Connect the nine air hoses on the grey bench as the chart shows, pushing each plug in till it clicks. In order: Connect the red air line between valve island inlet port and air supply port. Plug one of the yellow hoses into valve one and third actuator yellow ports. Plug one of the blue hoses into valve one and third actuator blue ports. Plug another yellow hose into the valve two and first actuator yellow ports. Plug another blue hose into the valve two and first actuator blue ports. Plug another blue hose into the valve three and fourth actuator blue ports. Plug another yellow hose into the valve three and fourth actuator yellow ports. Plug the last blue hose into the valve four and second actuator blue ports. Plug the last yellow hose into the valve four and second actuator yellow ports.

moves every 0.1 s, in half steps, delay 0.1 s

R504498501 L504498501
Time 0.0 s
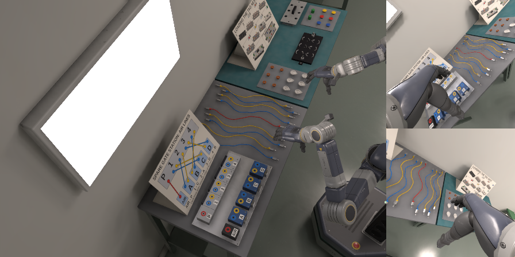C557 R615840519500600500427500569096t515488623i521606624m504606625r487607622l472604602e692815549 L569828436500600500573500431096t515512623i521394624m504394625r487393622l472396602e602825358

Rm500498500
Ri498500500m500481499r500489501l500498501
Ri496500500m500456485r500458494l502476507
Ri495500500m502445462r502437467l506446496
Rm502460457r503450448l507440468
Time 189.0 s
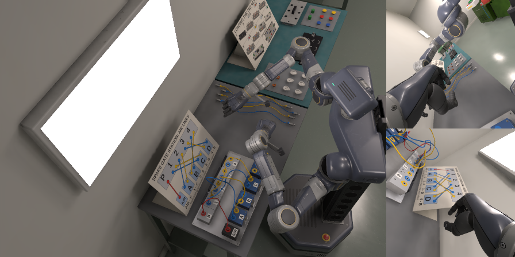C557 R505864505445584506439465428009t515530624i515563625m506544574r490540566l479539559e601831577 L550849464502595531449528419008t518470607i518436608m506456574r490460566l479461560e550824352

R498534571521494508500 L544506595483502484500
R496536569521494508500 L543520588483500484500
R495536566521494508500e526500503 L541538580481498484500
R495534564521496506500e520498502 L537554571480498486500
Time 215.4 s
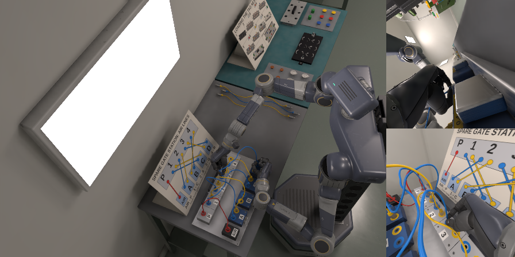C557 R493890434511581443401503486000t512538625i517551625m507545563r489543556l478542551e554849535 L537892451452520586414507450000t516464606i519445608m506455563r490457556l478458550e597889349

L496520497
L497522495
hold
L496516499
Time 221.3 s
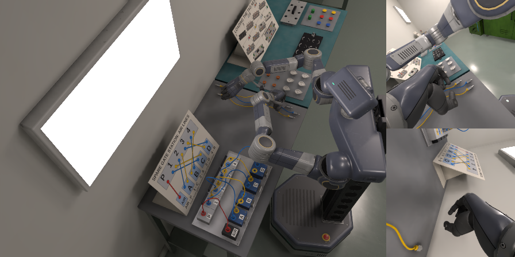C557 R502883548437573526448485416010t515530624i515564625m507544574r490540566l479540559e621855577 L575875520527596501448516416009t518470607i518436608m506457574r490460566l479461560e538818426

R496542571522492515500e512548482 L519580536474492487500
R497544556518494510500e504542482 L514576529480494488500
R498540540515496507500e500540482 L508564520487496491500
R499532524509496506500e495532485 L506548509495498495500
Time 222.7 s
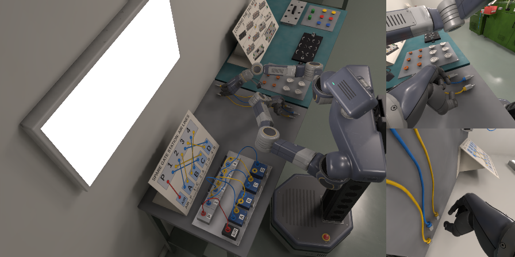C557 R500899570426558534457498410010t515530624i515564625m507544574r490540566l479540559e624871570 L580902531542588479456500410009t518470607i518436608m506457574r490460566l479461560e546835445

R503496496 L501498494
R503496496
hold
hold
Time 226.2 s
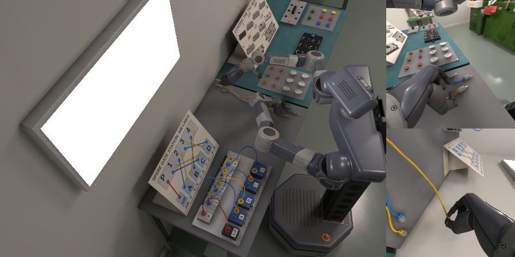C557 R500875569426558535457498410000t515537624i516558625m507544566r490542558l478541553e623856576 L580902530542588479456500410009t518470607i518436608m506457574r490460566l479461560e546835445

R500488498
hold
hold
hold
R503498496 L505514493500492500500
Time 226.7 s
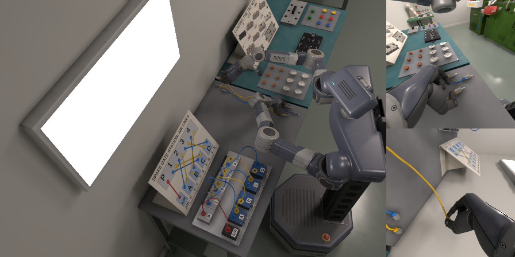C557 R500871569426558534457498410000t515537624i516558625m507544566r490542558l478541553e623855577 L580902530542588479456500410009t518470607i518436608m506457574r490460566l479461560e546835445

L510532490500484500500
L510542490500486500500
L505540493500492500500
L503528495500496500500
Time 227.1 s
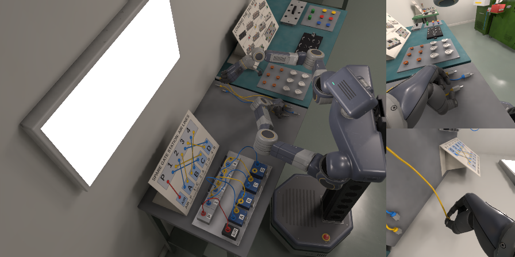C557 R500871569426558535457498410000t515537624i516558625m507544566r490542558l478541553e623855577 L581908529544588483463500407009t518470607i518436608m506457574r490460566l479461560e544837442

L502516498
hold
hold
Lt499499500
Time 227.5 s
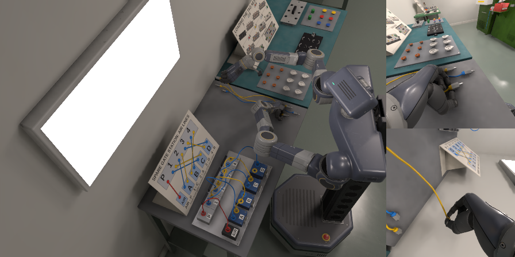C557 R500871569426558534457498410000t515537624i516558625m507544566r490542558l478541553e623855577 L581912529544588483465500406009t518470606i518437608m506457574r490460566l479461560e544839442

hold
Lt499496500i500504500
Lt499495500i500505500
hold
Li501505500
Li501505500
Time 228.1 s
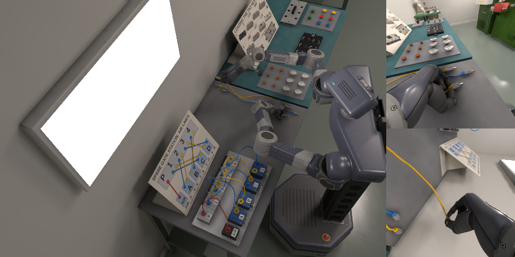C557 R500871569426558534457498410000t515537624i516558625m507544566r490542558l478541553e623855577 L581912529544588484465500406002t518466606i518441608m506457574r490460566l479461560e544839442

Lt500501499i500502499
Lt500494497i501507496m500500497r500500498l500500498
Lt501489494i502511493r500500497
Lt501487493i502512493m500500497l500500497
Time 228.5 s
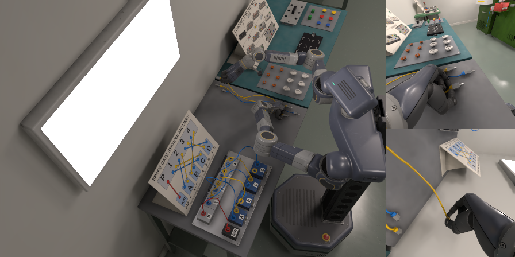C557 R500871569426558534457498410000t515537624i516558625m507544566r490542558l478541553e623855577 L581912529544588484465500406001t518466606i519443608m506457574r490460566l479461560e544840442

Lt501486493i502512493m500500497r500500497
Lt501491496i501509496m500500497r500500497l501499498
Lt501493497i497506497m500500497r500500497l501499498
Lt502491496i498508496m500500497r500500497l500499498
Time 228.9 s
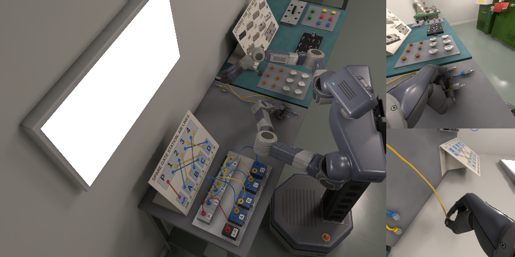C557 R500871569426558534457498410000t515537624i516558625m507544566r490542558l478541553e623855577 L581912529544588483465500406000t517464605i523445607m507457569r490460562l479460556e544839442

R501496494 L501496496t502489495i499510495m500500497l500500498
R500494488498500498500 L501492496t502488494i501512494m500500497r500499497l500500498
R500490471493504495500 L501482496i500511494m500500497l500500498
R499484453489506494500e490466508 L501472496502500502500t501492497i500507497r499499498l500499498
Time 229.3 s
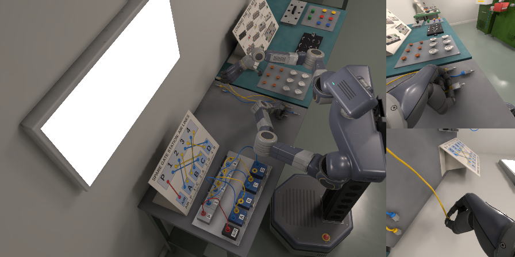C557 R500871568426558534457498410000t515537624i516558625m507544566r490542558l478541553e623854577 L581912529544588483465500406000t517464606i520445608m507457566r491460559l479460553e544839442

R496478430484508491500 L498456487505502507500t501493497i501506497m500499498r499499498
R493474413480510488500 L494442478510504512500l500499499
R489474404478512487500e460446504 L486432467514508519500m500499499r500499499
R489476404476512489500e457444502 L482430456518512522500t501492496i501507496r500498499e478436445
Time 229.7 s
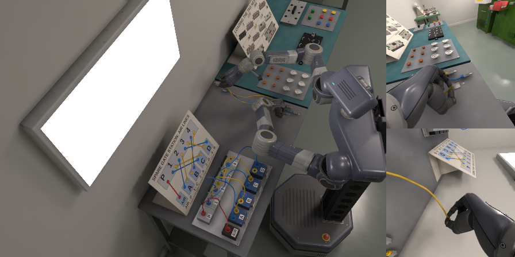C557 R499868557432566532452492413000t515537624i516558625m507544566r490542558l478541553e619845579 L581905527541590485464501407000t517465607i519445608m507456563r490458556l478459552e542831438

R494480409476510489500e460454498 L480436449520516524500e480444435
R500486416478508489500e466468497 L478444445522518525500t502490495i502508495
R506488422479508492500e470474496 L478448445524520525500t502489494i502510494
R513494425479510492500e475476495 L478456445522520525500t502490495i502509495
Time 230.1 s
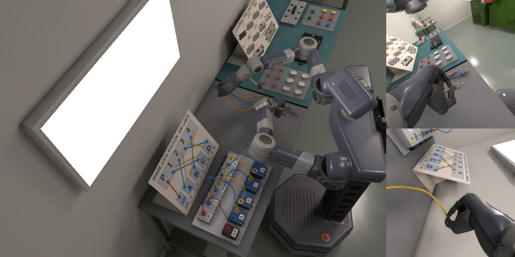C557 R497864537440576525444482419000t515537624i516558625m507544566r490542558l478541553e610834579 L576891518523597495455507411000t517465607i519445608m507455563r490457556l478458551e538818424

R519498424478510489500e476482495 L480458445524520523500t502489494
R523500425478508487500e476488495 L480458445524518521500t502487493i501511493
R521498427478508487500e469494492 L480456445526516522500t502492496i500507496
R515500424478508487500e463494491 L480458445528516524500t501492496
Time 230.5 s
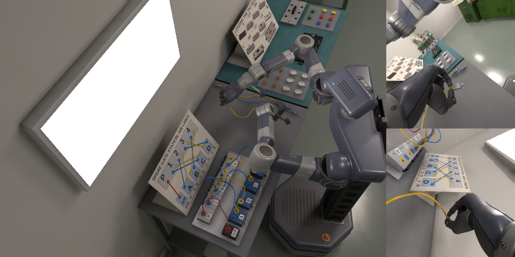C557 R501864519449585514436474428000t515537624i516558625m507544566r490542558l478541553e605830578 L569880506504599513439513422000t517464606i520446608m507455563r490457555l478458551e536811408

R504500421476510485500 L479462443528514524500
R491498421477512483500 L478466438528510522500t501490495i501508495
R478496418475512481500 L473478429530506522500t502489494i501510494
R470494414475512481500e420496463 L469486422530504522500t502488494i501511494
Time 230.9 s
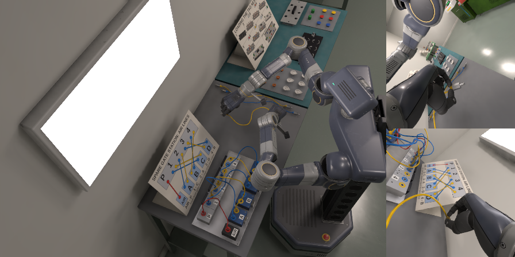C557 R502864502460591503428470438000t515537624i516558625m507544566r490542558l478541553e595829574 L564872494489593534429517432000t517465606i520445608m507455563r490457555l478458551e537811387

R467494412474512478500e416496452 L464494417530502524500t502489494i501510494
R465492411474514478500e420496449 L460498412530498524500t502488494i500511494
R465492411474514476500 L460494414528494524500t503486493i499511493
R467490412475514474500t500505499i500495499 L462488417524490523500t503485492i497511493
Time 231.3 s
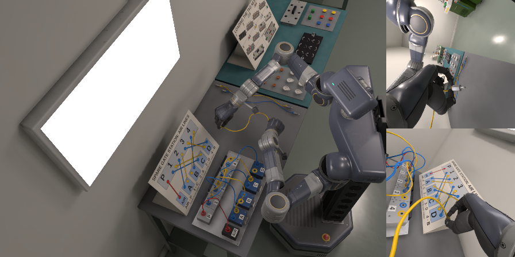C557 R496864485473596489419471449000t515537624i516558625m507544566r490542558l478541553e577828565 L557869480475581552425518436000t516464606i524447608m507455563r490457555l478458551e546823358

R470492414475514474500t500504499i500496499 L461480421522488523500t504485492i500513492
R473498419475514474500t501504499e443504438 L460474425522488523500
R476512428476516475500t501505499i501495498 L461466429520486522500
R479526441476516477500 L462464433516486522500e589568461
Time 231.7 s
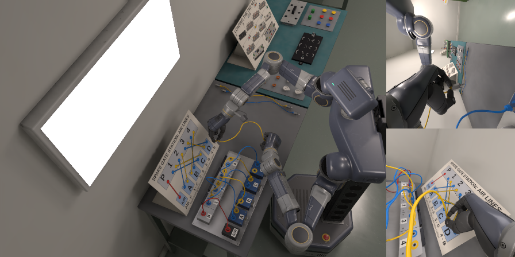C557 R489862463492595471408482465000t515537624i516558625m507544566r490542558l478541553e563829551 L546865460456562565427517434000t515464606i519446608m507455563r490457555l478458551e566839337

R485548454476516477500 L465472442516486522500e580564475
R490564467476516477500t500504499i500497499 L469486453516484524500e574562488
R501570476478514479500t500504499i500496499m500500499r500500499l501500499 L475508464513486525500t504486493i502512493
R512566480481512484500t500500501i500501502m499499509r500498508l501498507 L483532474513490525500t503491496i501508496
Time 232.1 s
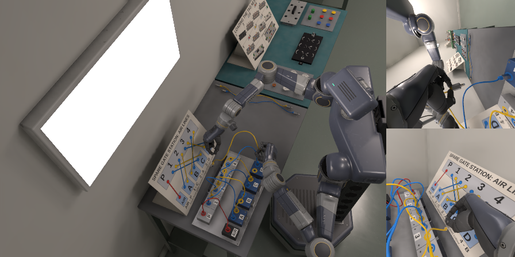C557 R485872451505589455402495478000t516541623i517554624m507544566r490542558l478541553e556837543 L537858447439544566432514428000t515464606i519446608m507455563r490457555l478458551e586854331

R529548479488510489500t500501501e504532501 L489556484514492523500t503492496i501507496
R541528478493506495500i500499501m500500507e505514505 L494568491512494521500t503490495i502509495
R543512478496502497500t500502500i500495500e503502505 L499564496507498516500t503488494i502510494
R536504485t500504499i500494498l500500499e502500502 L500548498502500509500t503487493i502511493
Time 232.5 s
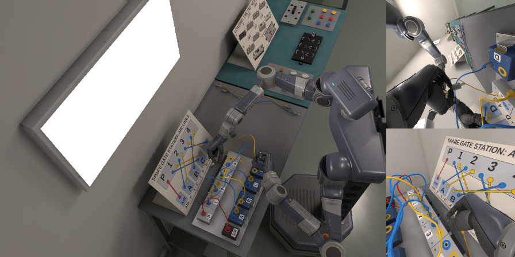C557 R491883446510583445401502486000t515541624i516555626m506543574r490540566l479539560e557844543 L533868442429525566435511425000t516464607i520446608m507455563r490457555l478458551e602874336

R520500492t501510497i502490496m500500497r500500497l500500498e500500500 L500522498t503485492i500512492
Rt500508497i501492497l501500497e500500500 Lt503484491i501514491
R502498500t501513496i502488496m500500497r500500497 Lt502488494i502510494
R502498500t501513495i502487495m500500497r500500497l501501497 Lt502492496i501507496
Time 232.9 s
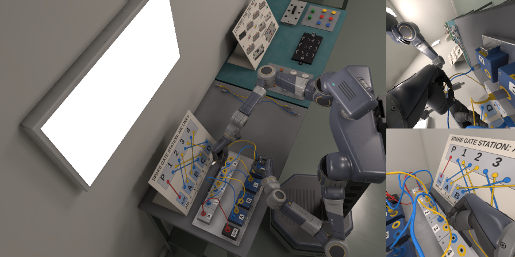C557 R495884443510583445401503486000t515542624i517553625m506544572r490540564l479539558e557844543 L533874442428521566434509425000t516464607i519446608m507455563r490457555l478458551e607879340

Rm500500497r500500497
Rm500500497r500500497l500500498
Rm500500497r500501497l500500498
Rm500500497l500500498 L502500500
